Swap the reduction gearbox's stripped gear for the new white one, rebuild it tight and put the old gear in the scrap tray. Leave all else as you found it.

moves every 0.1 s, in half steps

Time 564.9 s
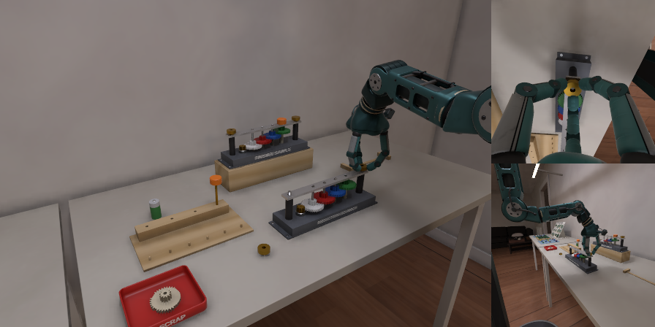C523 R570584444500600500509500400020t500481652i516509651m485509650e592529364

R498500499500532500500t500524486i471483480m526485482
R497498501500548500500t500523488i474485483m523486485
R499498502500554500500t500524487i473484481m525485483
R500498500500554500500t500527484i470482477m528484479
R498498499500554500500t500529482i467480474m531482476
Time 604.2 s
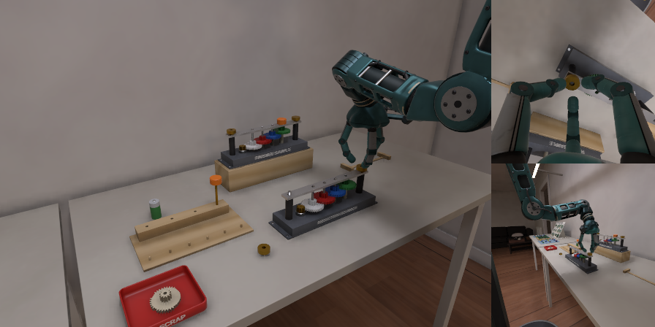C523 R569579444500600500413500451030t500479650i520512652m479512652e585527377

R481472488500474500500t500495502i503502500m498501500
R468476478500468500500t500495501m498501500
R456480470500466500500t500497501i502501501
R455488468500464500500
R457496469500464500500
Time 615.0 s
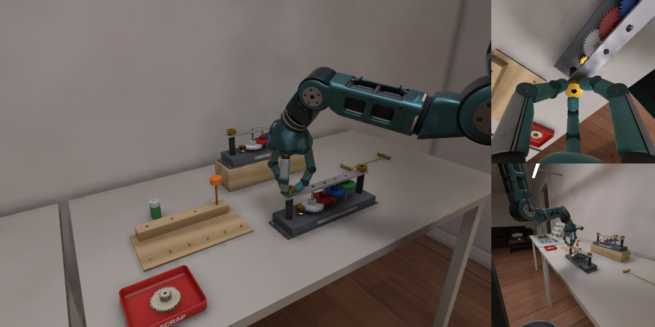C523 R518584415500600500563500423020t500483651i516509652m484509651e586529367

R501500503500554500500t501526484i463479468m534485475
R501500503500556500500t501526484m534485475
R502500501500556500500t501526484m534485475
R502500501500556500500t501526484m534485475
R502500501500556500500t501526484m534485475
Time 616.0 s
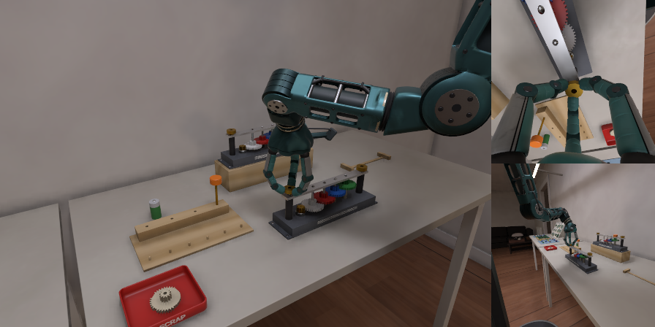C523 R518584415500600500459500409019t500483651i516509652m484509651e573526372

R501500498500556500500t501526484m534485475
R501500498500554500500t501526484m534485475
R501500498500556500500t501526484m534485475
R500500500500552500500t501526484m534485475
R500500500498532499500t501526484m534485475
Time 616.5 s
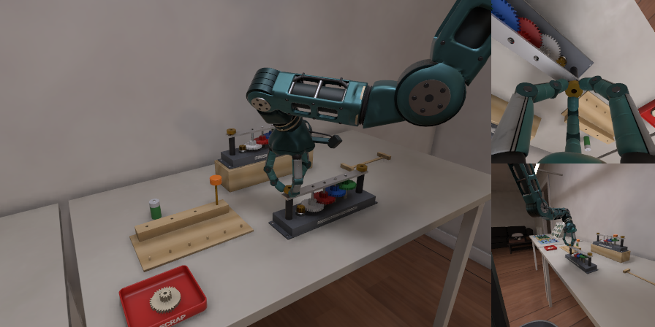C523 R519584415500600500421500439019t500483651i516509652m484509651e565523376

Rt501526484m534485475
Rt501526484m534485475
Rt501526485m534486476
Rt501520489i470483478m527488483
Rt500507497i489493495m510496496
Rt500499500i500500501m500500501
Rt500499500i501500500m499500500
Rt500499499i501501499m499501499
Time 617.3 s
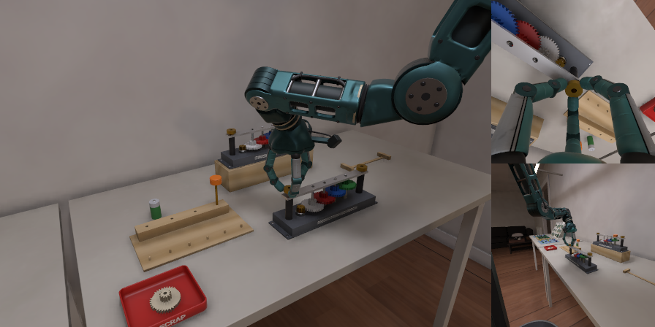C523 R519584415500600500420500440024t500481651i518510653m483510652e564523377

Rt500498499i501501499m499501499
Rt500498499i502501499m498501499
Rt500498500m498501500
R500500500500494500500
R498500499500464500500t500498501i502501501
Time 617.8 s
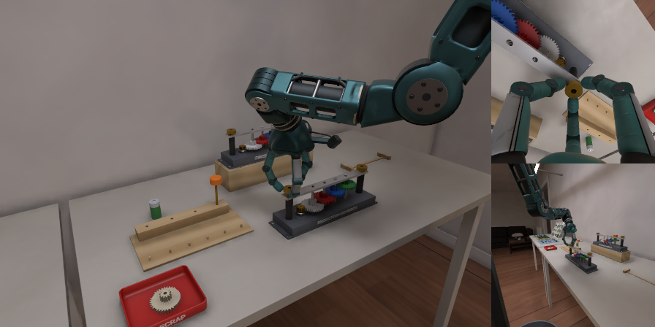C523 R519584415500600500423500436029t500478651i520512651m480511651e564523376

R499500497500430500500t500497501m498501501
R501498498502412501500t500497501
R500498500502408501500t500498501i501501500m498501501
R500500500500410500500
R502502501500410500500
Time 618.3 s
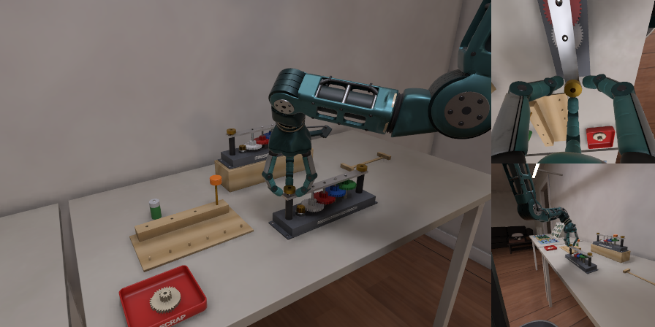C523 R518584415501600500494500400034t500475652i522513652m478513652e575527371

R502500501499410502500
R502500501499410502500
R502500501501410503500
R500500500501418503500
R499498502502448501500
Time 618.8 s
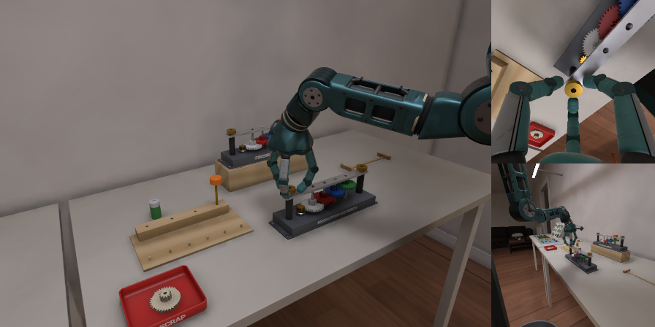C523 R518584415500600500566500425034t500475652i522513652m478513652e586529367

hold
hold
Rt500502500i498499500m502499500
Rt500504500i496498500m503498500
Rt500504500m504498500
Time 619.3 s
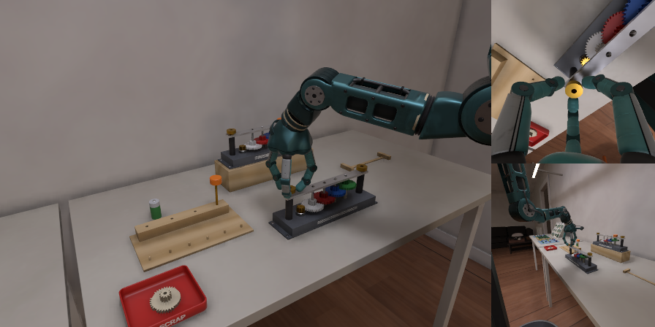C523 R518584415500600500569500428029t500477652i520512652m480511652e586529367

Rt500504500i496498500m504498500
Rt500504500i496498500m504498500
Rt500504498i494497497m506497497
Rt500514493i481489489m519489489
Rt500520489i474485482m526485482
R500500500500504500500i474485482m526485482
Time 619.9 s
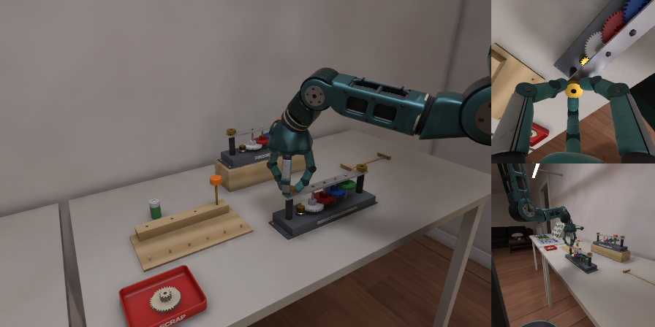C523 R518584415500600500569500427021t500482651i517510652m483510652e586529367

R500498500500522500500t500520489i472484481m527484481
R500498500500544500500t500521488i471483480m528484481
R502498501500554500500i471483479m528484480
R502498501500556500500
R500498500500556500500
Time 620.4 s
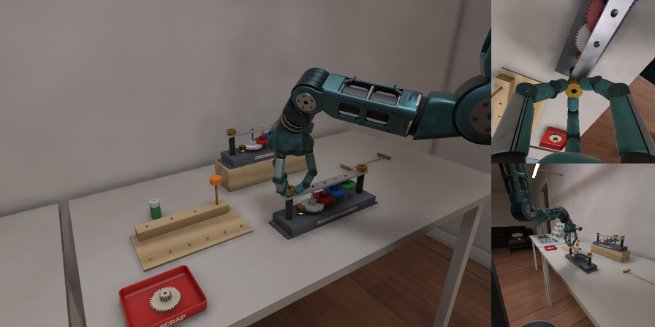C523 R518584415500600500537500407020t500483651i517510651m484509651e583528368

R501498498500556500500
R501498498500558500500
R501498498500556500500t500523486i468482476m530483478
R501498498500556500500t500522487i469482477m529483479
R501498498500556500500t500521488i470483478m528484480
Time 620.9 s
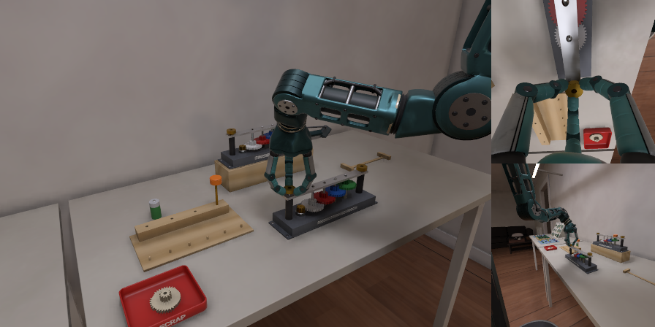C523 R518584415500600500485500401020t500483651i517510651m484509651e576527370

R501498498498556499500t500524485i466481474m532482476
R499500497498556499500t500528482i463479469m535480471
R499500497500556500500t500531479i460477464m538479466
R499498497500556500500t500530479
R499498497498556499500
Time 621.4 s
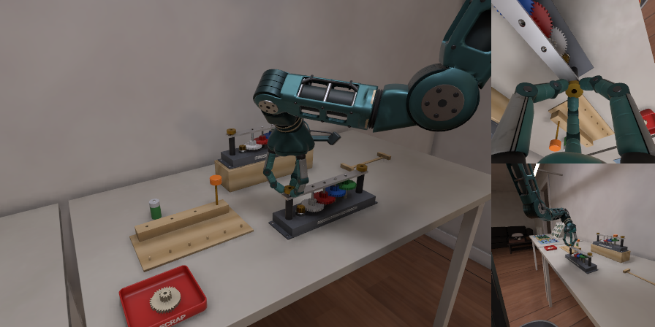C523 R518584415500600500437500422019t500483650i517510651m485509651e568524374

R499498497498552499500
R499498497500532500500t500530479i460477462m538479465
hold
Rt500531478i459476461m539478464
hold
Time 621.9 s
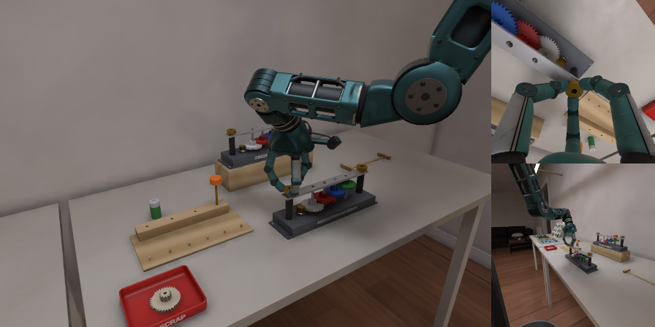C523 R519584415500600500420501440019t500484650i517510651m485509650e564523377

Rt500525485i466480473m532482475
Rt500509496i487492494m513493494
Rt500499500i500500501m500500501
Rt500499500i501500500m499500500
Rt500499499i501501499m499501499
Rt500499499i501501499m499501499
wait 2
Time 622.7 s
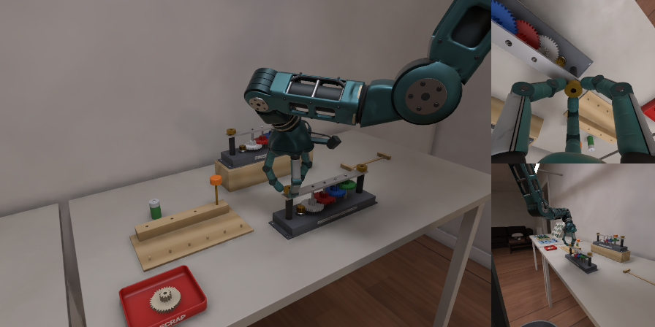C523 R518584415500600500420500440026t500479651i519511651m482511651e564523376

R501500498500494500500
R501500498500462500500
R500498500500428500500
R500498500500414500500
R500500500500410500500
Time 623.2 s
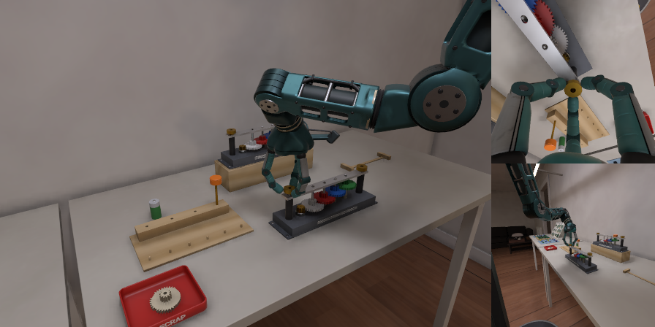C523 R518584415501600500453500412027t500479650i519511651m482511651e570525373

R500500500500410500500t500501499
R500500500499410502500
R502500501501410503500
R502500501501410503500t500501500
R502500501500412500500
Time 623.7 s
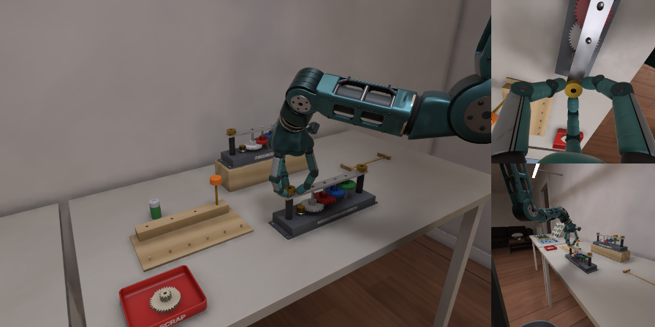C523 R518584415500600500535500406027t500479650i520511651m482511651e583528368

R500500500500418500500
R500500500501448503500
R502500501502480501500
hold
R500500500500500500500t500497502i500500501m498501501
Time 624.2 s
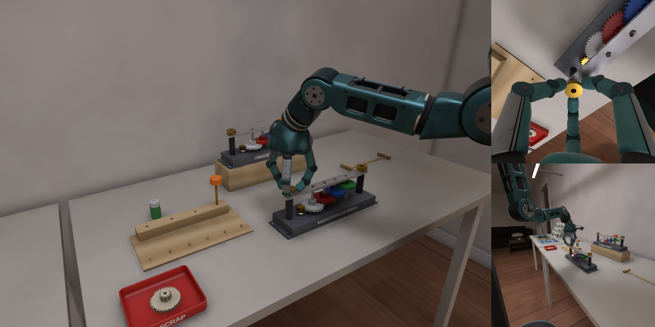C523 R518584415500600501569500428027t500480650i520511651m481511651e586529367

Rt500500502i498499501
R500500500500504500500m498501501
R500500500500524500500t500503501i496498500
R500500500500544500500t500506497i490494495m509495496
R500500500500554500500t500520489i474485483m527485484
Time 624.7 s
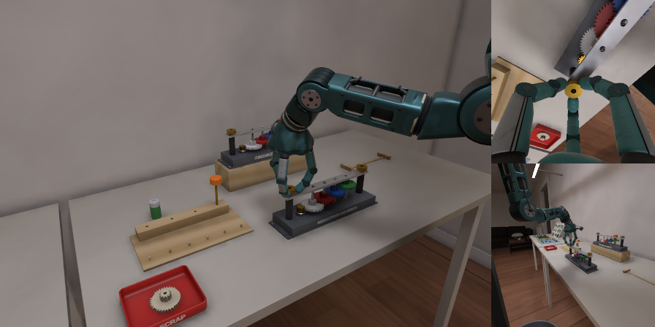C523 R518584415500600500552500414023t500481651i517510652m482510651e585528367

R501500498500556500500t500525485i469482476m531482478
R501500498500558500500t500527484i466480473m532482476
R501498498500558500500t500526484m531482477
R501498498500556500500t500529481i463478468m534480472
R501498498498556499500t500527483i465479471m532482475
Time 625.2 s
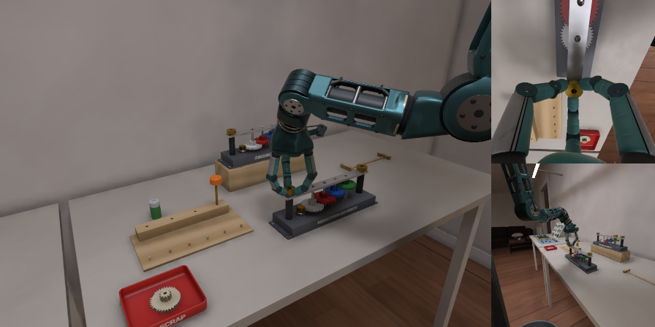C523 R518584415500600500501500400019t500483650i516509651m484509650e579528369

R501498498498556499500t500530480i461477466m535480470
R501498498500556500500t500533477i459476460m538478465
R501498498500556500500t500534476i457475458m540477463
R501498498500556500500
R499498497501556498500t500533476i458475458
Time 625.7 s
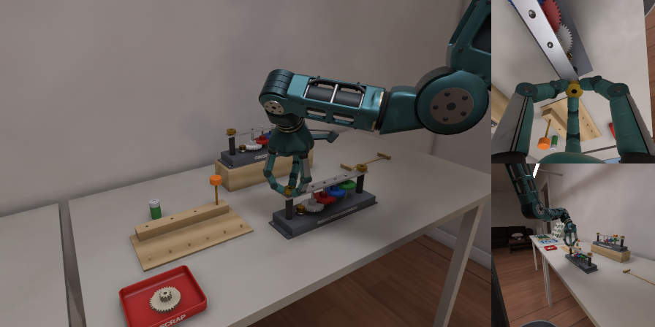C523 R518584415500600500450500413019t500483650i516509651m485509650e571526373

R499498497499556497500i458475458m539478464
R499498497498556499500
R499498497499552502500
R499498497500532500500i457474457m539478463
hold
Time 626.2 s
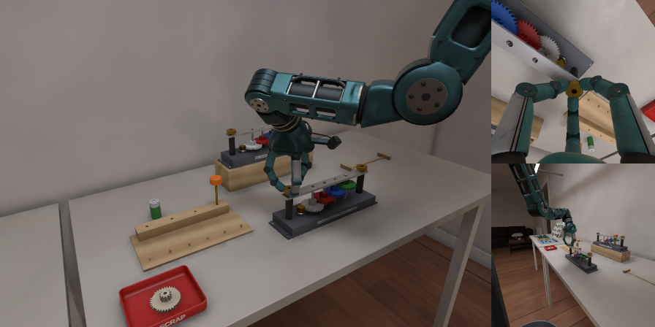C523 R519584415501600500420501440019t500484650i516510651m485509650e564523376

hold
Rt500526483i464478470m533482474
R499498497499500502500t500510496i486491493m513493494
Rt500499500i500500501m500500501
Rt500499500i501500500m499500500
Rt500499499i501501499m499500499
Rt500499499i501501499m499501499
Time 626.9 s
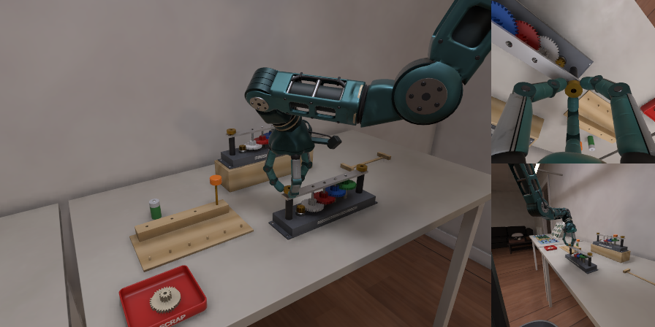C523 R518584415500600500420500440025t500480651i519511652m482510651e564523377

hold
hold
R501500498500494500500
R501500498500462500500
R498500499500428500500
R500498500500412500500
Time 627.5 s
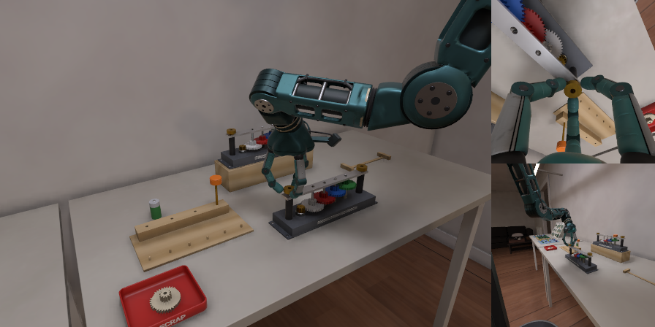C523 R518584415500600500439500421027t500479650i519511651m481511651e568524374

R500498500500410500500t500501499m501500500
R500500500502410501500
R500500500501410503500t500502499
R502500501499410502500
R502500501500410500500
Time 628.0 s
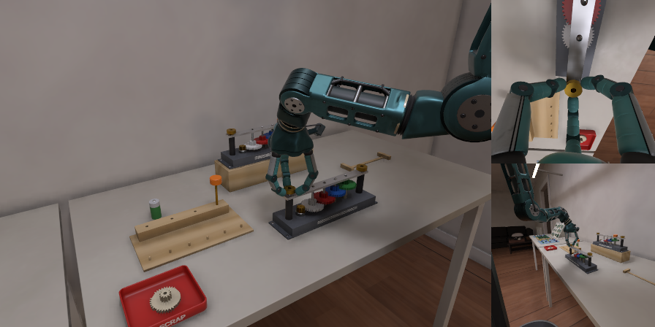C523 R518584415500600499519499402026t500479650i519511651m482510651e581528369

R502500501502410501500t500501500
R500500500501416503500
R500500500501448503500
hold
R500500500500498500500
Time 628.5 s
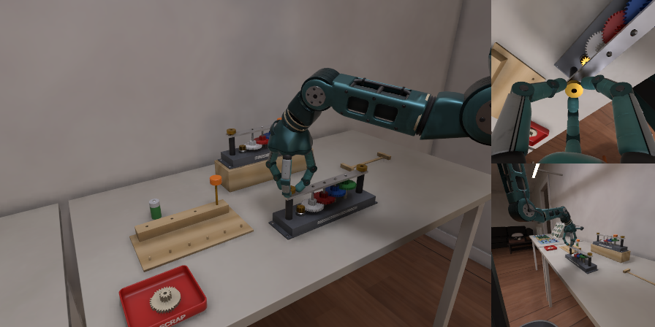C523 R518584415499600500569501428026t500480650i519511651m482511651e586529367

Rt500497503i499500501m497502502
Rt500499503i498499501
R502500501500504500500t500501502i497498501
R502500501500524500500t500502500i498499500m500500501
R500500500498544499500t500516492i480488488m521488489
